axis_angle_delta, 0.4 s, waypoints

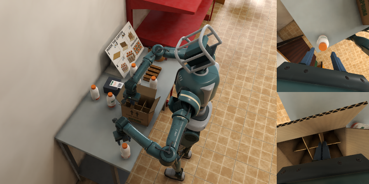R 405 157 1025, 0 -9 -100, 100 0 0, 2. L 327 462 1056, 0 0 -100, -70 -71 1, 55. Base. Camera -48 1089 2432, 25 -58 -78, -92 -39 -1

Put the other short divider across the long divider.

right position: 0.1 0.0 -1.0; rotation: -0.01 -0.09 -1.00 0.5; gripper: 0.0
left position: 0.0 0.0 0.0; rotation: 0.75 -0.16 0.64 0.2
base: 0.0 0.0 0.0
